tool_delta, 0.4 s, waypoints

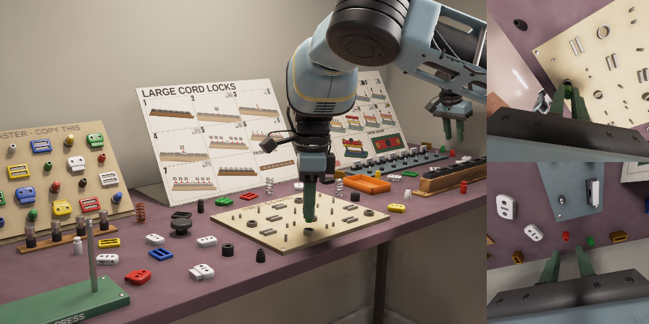R 678 333 1656, 24 96 18, -61 0 80, 30. L 125 338 964, -1 100 0, 6 0 100, 14. Base. Camera 397, 0 24 97, 100 0 0

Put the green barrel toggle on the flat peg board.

R516501538500500500500 L498497517500500502494
